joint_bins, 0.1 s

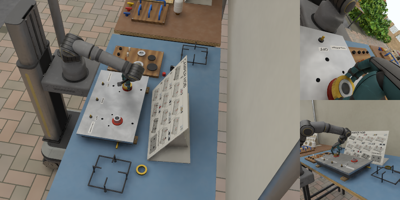R joints 68 40 57 84 -4 100 -130, 390 -130 67, -1 3 -100, -50 87 3, 39, tips 13 11 105, 20 63 105, 6 63 105. Torso joints 460. Base. Camera 657 -1205 1229, -9 65 -76, 99 17 3

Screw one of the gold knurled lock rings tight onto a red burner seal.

129 128 128 130 128 127 128 76 128 128 128 128 128 128 128 128 128 128 128 128 128
